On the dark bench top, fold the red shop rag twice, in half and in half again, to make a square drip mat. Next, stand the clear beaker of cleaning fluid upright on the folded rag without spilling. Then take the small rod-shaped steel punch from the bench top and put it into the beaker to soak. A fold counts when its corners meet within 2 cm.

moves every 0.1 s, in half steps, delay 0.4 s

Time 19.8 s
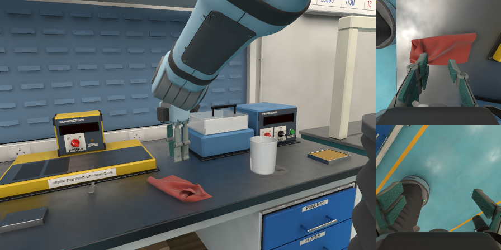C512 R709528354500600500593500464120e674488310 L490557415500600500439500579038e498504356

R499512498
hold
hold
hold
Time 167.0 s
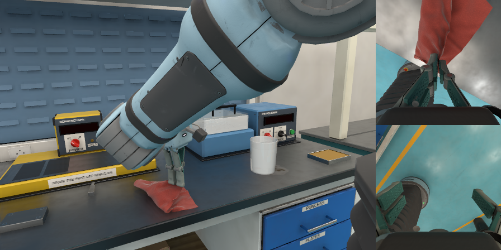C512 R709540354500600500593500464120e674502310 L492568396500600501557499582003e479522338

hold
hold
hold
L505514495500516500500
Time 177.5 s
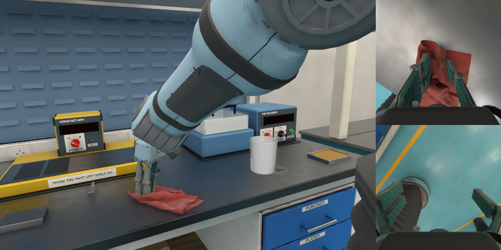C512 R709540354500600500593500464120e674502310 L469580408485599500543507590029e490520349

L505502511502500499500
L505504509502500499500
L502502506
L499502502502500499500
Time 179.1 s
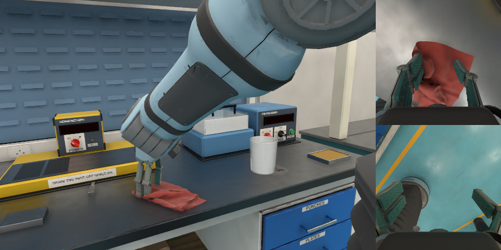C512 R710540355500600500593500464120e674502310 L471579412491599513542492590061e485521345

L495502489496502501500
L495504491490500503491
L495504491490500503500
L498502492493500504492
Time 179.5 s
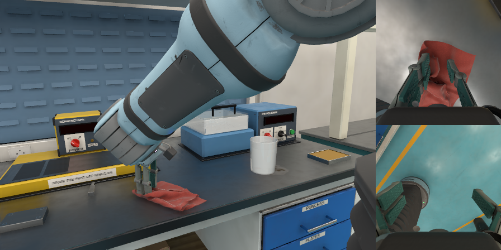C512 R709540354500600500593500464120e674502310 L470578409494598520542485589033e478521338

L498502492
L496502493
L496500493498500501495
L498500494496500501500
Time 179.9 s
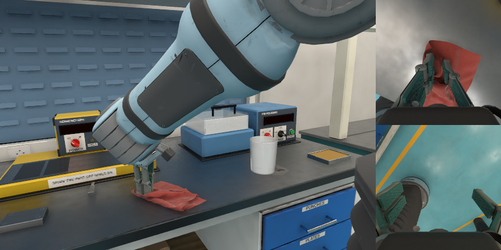C512 R709540354500600500593500464120e674502310 L468579407493599515543489590017e479520339

L499500498
L500498500
hold
hold
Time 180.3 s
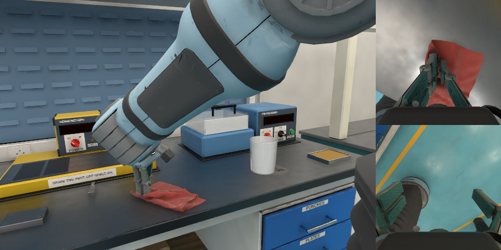C512 R709540354500600500593500464120e674502310 L468579406492599513543492590003e478521338

hold
L502478506502500499500
L506456513502502499500
L511450526504504499500
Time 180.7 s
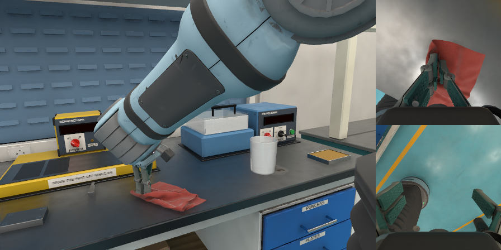C512 R709540354500600500593500464120e674502310 L468579405491599512543493590003e479521339

L517456539506506500500
L520476548506506500500
L523498554506506500500
L520520550
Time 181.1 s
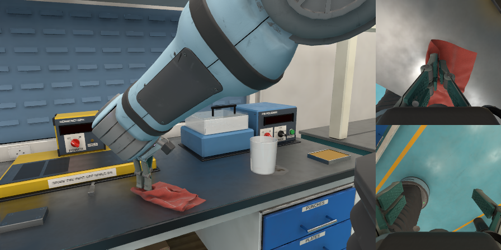C512 R709540354500600500593500464120e674502310 L469573408492599513544492589003e478519339

L516532541505502503500
L510522522505502503500
L504506507
hold
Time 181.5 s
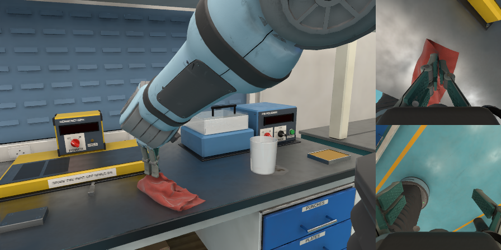C512 R709540354500600500593500464120e674502310 L473570418493598517548488587003e486517348

hold
hold
L517512508499514504500
L531520516500526506500
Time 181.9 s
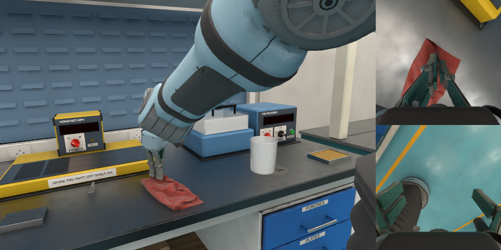C512 R709540355500600500593500464120e674502310 L475573422492598519549487586003e492517352

L527520515500524506500
L515516510502520506500
L505512505
L500510500
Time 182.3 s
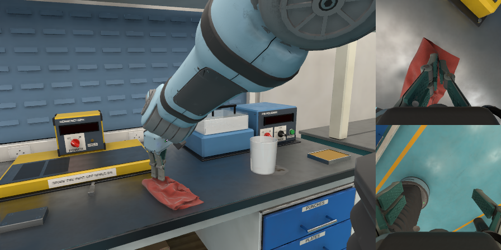C512 R709540354500600500593500464120e674502310 L477575423492598519555489583003e493517353

hold
L500500500
hold
hold
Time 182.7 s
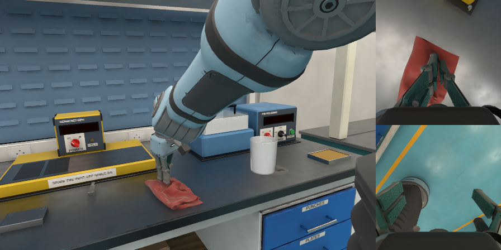C512 R709540354500600500593500464120e674502310 L480579425491598520564490576003e497518355

L503498503500500500510
L506496507500500500522
L507496509
L508496508503500497519
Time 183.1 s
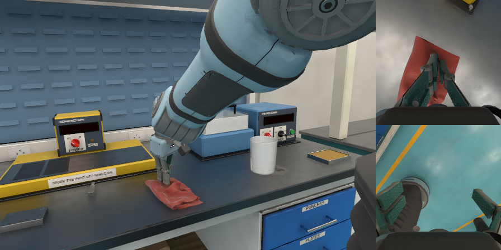C512 R709540354500600500593500464120e674502310 L480579425491597520564490576003e497518355

L510496507
L508498506500502500500
L504498505
L503498503500500500500
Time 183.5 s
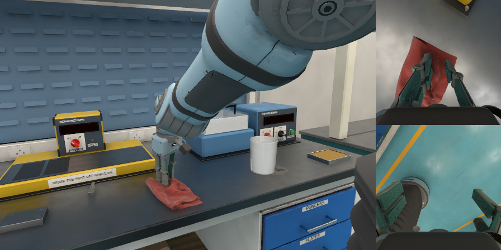C512 R709540354500600500593500464120e674502310 L481578427491597521564490576027e498517356

L500500500
hold
hold
hold
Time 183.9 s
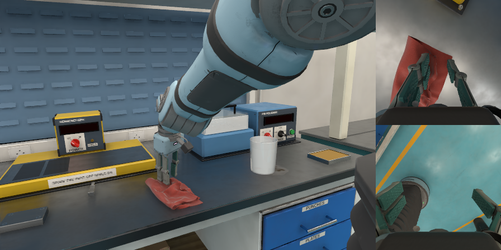C512 R709540354500600500593500464120e674502310 L483578428492597521565489575034e500516357

L499484498
L501468496
L505460488491500496500
L508460477481500491515
L514474461481502491500
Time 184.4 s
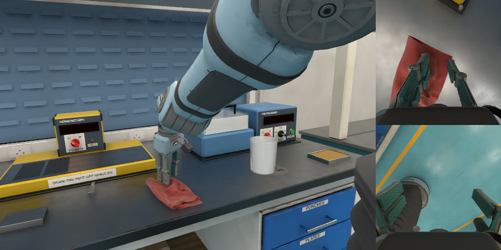C512 R709540354500600500593500464120e674502310 L482578428492597521564489576034e500516357

L517492448481502493531
L516504439481502493500
L514506440483494490511
L510504460490464493500
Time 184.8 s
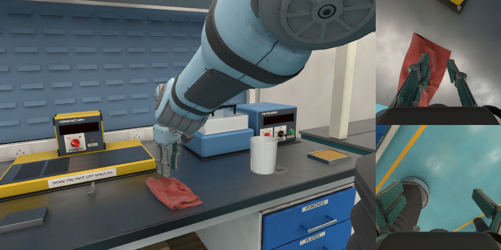C512 R709540354500600500593500464120e674502310 L483570425495599515564491576034e498514358

L504500484494430493506
L501500498496416495500
L502500499497410497506
L500500500498412499500
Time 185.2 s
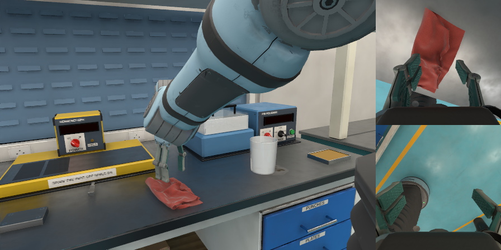C512 R709540354500600500593500464120e674502310 L487570414500600504563497577072e493519352

L500498500498414499506
L500498500499414498500
L499500498500418500500
L499500498500450500500
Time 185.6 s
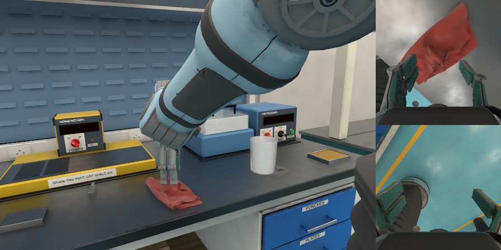C512 R709540354500600500593500464120e674502310 L487570412501600502509498600084e492519351

L500500500500484500500
L500500500500498500500
hold
L499502498498502501483
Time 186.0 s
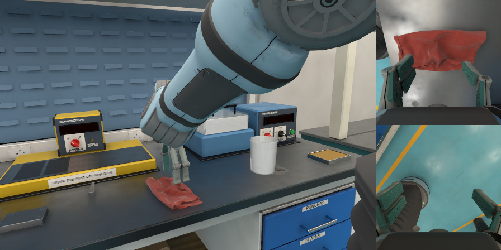C512 R709540354500600500593500464120e674502310 L487570412501600501446499584090e493519352

L493514498493502506500
L486530496487504512500
L491538496488504510500
L498536501494502502500
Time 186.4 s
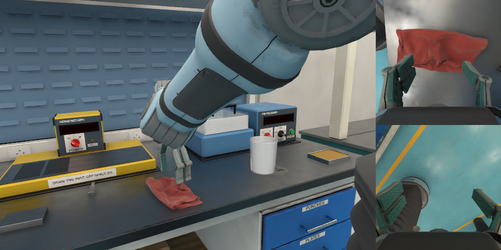C512 R709540354500600500593500464120e674502310 L487570412501600501440500580090e493519352

L500528500498500499500
L500520500
L500512500
L500508500
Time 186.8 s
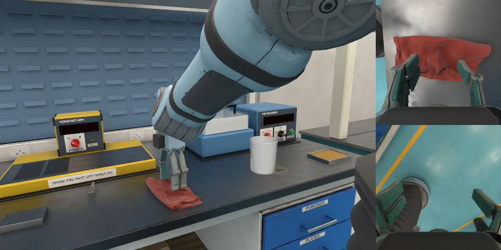C512 R709540354500600500593500464120e674502310 L486576411496600494442503581073e498518355

L498504501501500502500
L500504500501500502508
L501504498
L504504493500500500516
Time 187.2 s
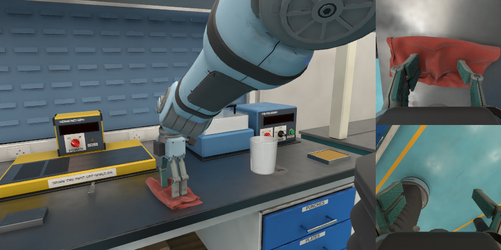C512 R709540354500600500593500464120e674502310 L486580411497600492442505581073e500516357

L504506491
L506506490500500500510
L506504490
L506504492
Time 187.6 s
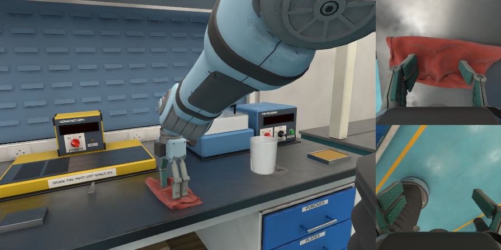C512 R709540354500600500593500464120e674502310 L486581411496600493442503581081e500517356

L503504495
hold
L499502498502500501500
L499502498505500503506
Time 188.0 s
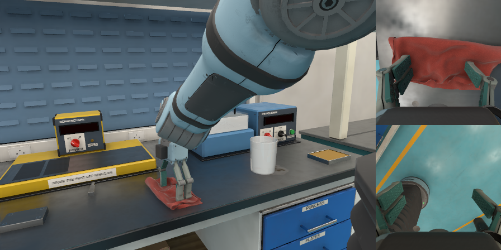C512 R709540354500600500593500464120e674502310 L487582409495600494442503581098e498521354

L498504501
L497506503502500499511
L495506505
L496506507
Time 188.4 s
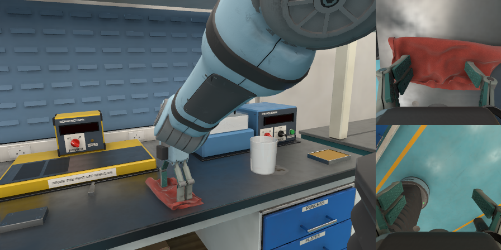C512 R709540354500600500593500464120e674502310 L487582409495600495442501581099e498522352

hold
L498500501501500502500
L498488501
L499474502500500500490
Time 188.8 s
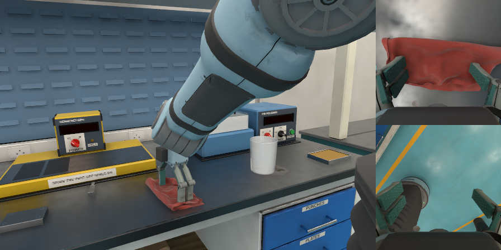C512 R709540354500600500593500464120e674502310 L487583409494600497442499581112e497523352

L499458502501506496490
L498450501502512493473
L498450501504514493500
L498460501504512493500
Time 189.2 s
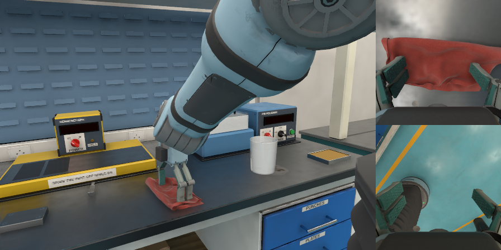C512 R709540354500600500593500464120e674502310 L486582410494600497442499581112e497522352

L498478501
L498494501499502496500
L500500500
hold
